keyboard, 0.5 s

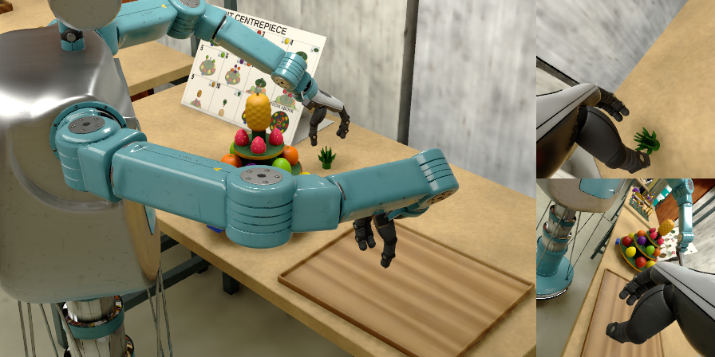R 167 815 1138, -1 100 0, -45 0 89, 42, tips 15 18 124, 21 75 126, 4 75 125. L 132 948 1812, 0 100 0, -86 0 -51, 66, tips 15 -6 125, 21 -87 125, 4 -87 125. Base. Camera 1897, -1 51 86, 100 2 0

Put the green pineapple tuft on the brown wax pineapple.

L> a1 f10
